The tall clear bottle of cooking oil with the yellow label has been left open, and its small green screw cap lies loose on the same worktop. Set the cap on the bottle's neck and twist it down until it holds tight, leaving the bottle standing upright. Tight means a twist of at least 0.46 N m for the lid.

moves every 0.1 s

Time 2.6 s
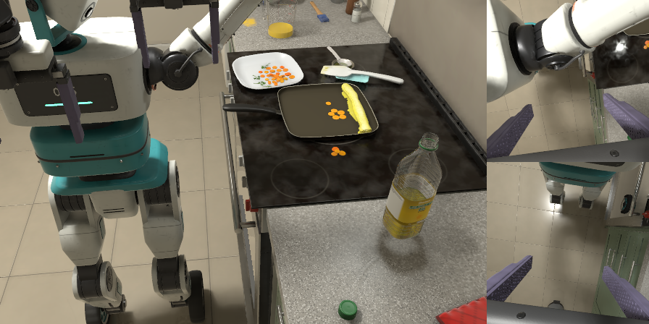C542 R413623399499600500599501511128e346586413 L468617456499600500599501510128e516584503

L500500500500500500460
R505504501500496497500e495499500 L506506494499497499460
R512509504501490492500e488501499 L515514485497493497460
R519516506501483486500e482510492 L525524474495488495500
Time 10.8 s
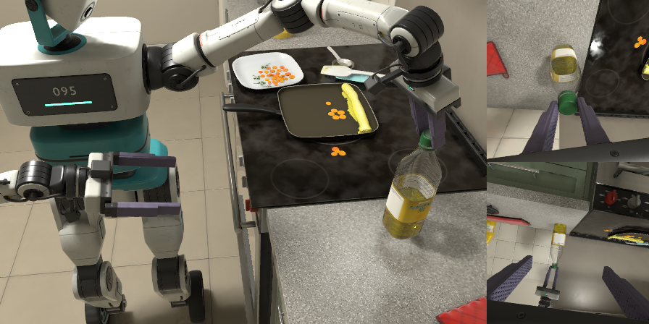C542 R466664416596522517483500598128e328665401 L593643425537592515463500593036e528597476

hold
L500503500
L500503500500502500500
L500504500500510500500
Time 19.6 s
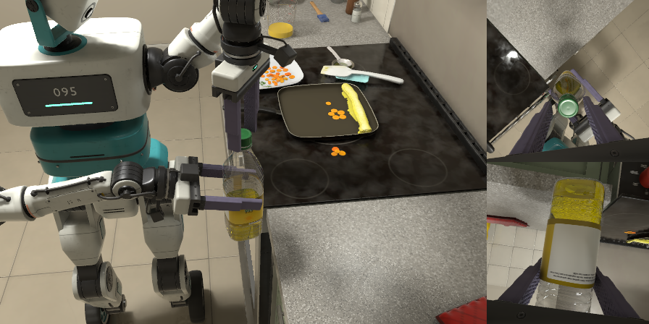C542 R508673420597522511488500599078e368669407 L500638419500600501454501411057e514580492

L500500500500500499460
L499500501500500500460
L499500501500500500460
L500500500
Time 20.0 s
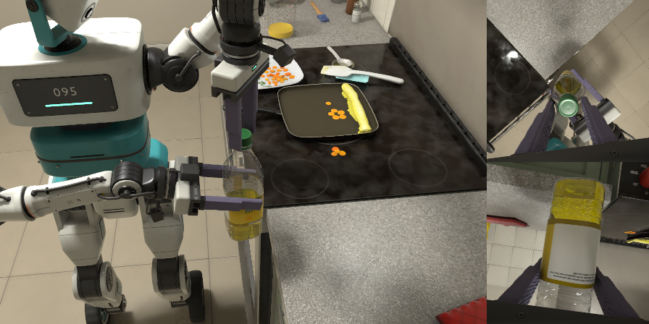C542 R508673420597522511488500599078e368669407 L499638419500600501454501411038e514580492

L500500500500500500460
L500500500500500500490
L500500500499502500490
L500501500499510500490
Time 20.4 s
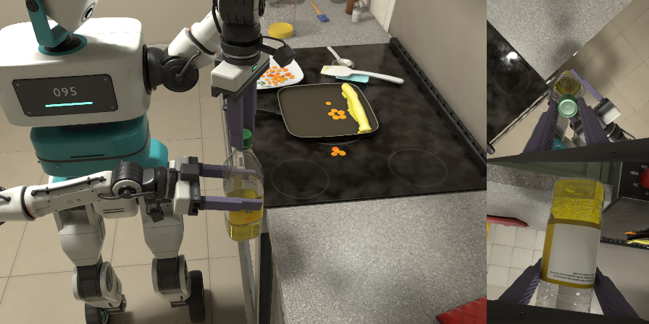C542 R508673420597522511488501599078e368669407 L499638419500600501452501413035e514580492

L500501500500521500500
L500502500500536500500
L500501500500548500500
L500501500500553500500
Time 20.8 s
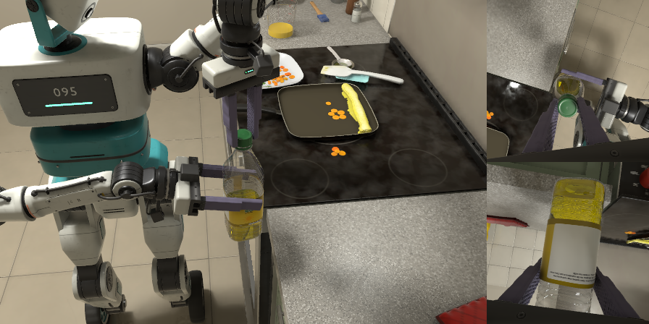C542 R508673420597522511488500599078e368669407 L500638419501600501411501455035e519585490

L500501500500554500500
L500502500500554500500
L500502501500554500500
L499501501500555500500
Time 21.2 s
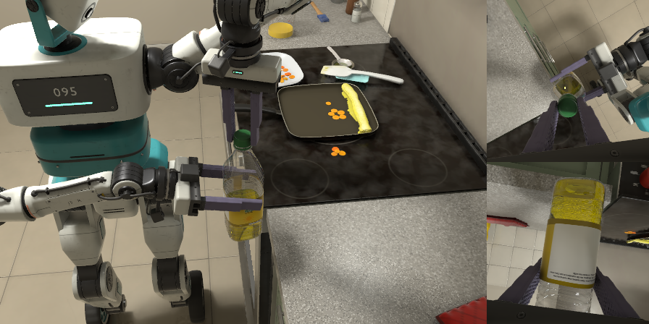C542 R508673420597522511488500599078e368670407 L500638419501600499407501536035e525592487

L499501500500555500500e506508495
L499501500501554500500e503504497
L499502501501554500500e501501499
L500502501500555500500
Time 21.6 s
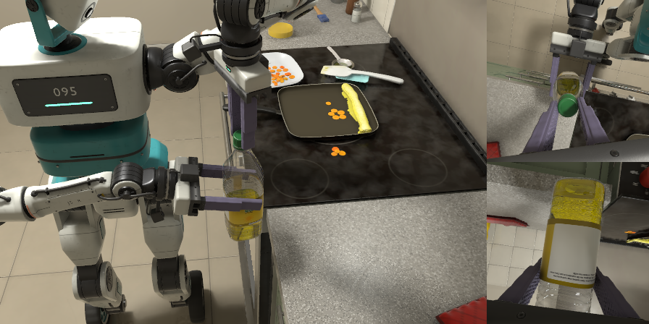C542 R508673420597521511488500599078e368670407 L499638419501600499465501593035e526594485

L500501501501554500500e501501499
L500501500501550500500e498497500
L499501501501544500500e498497501
L499501501500534500500
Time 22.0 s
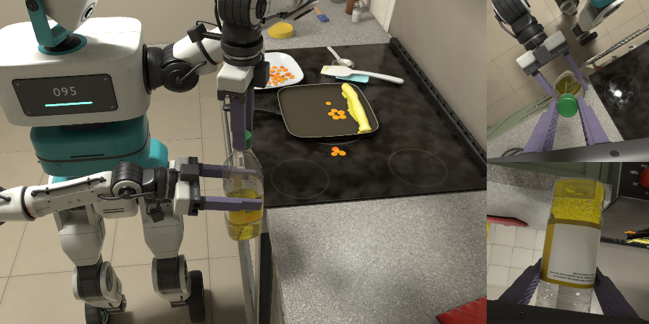C542 R508673420597522511488500599078e368669407 L500638419500600498535502594035e527594485

L500501501501524499500
L500502501501518499500e499498500
L500502501501515500500e497495503
L500501501501514500500
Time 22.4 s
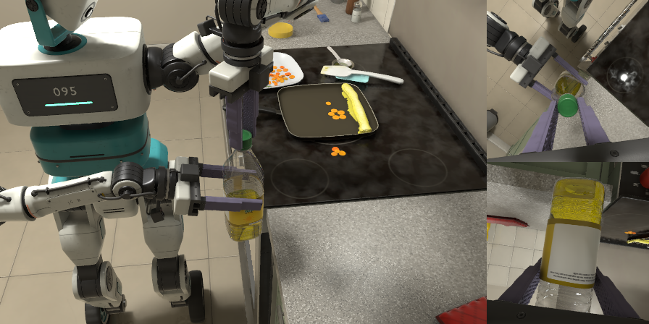C542 R508673420597522511489500599078e368669407 L500638419499600498559502581035e527594486

L499501501501514499500
L499501501501514499500
L500501501501514500500
R499499501500499500490 L500501502501514500500
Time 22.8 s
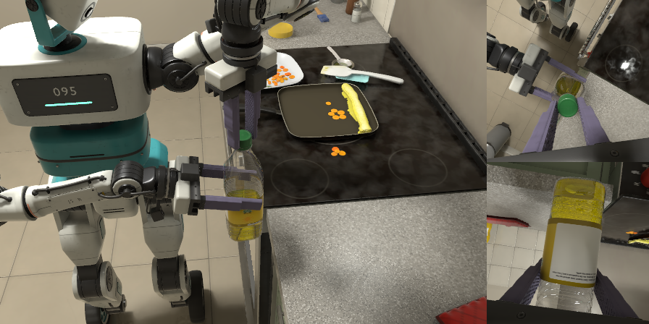C542 R508673420597522510490500599076e368670408 L500638419499600498574502567035e527595485

R499499501500499499490 L500502502501514499500
R499498502500498499490 L500501502501511499500
L500501501501508500500e499498500
R499498502501498500500 L500501501501506500500
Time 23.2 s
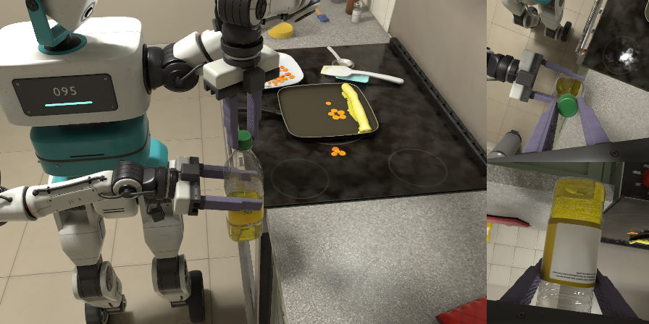C542 R508673419597522509490501600075e368670408 L500639419499600499582502558035e527595485

R500499501500500500500 L500500500500499500500
hold
hold
L499500500
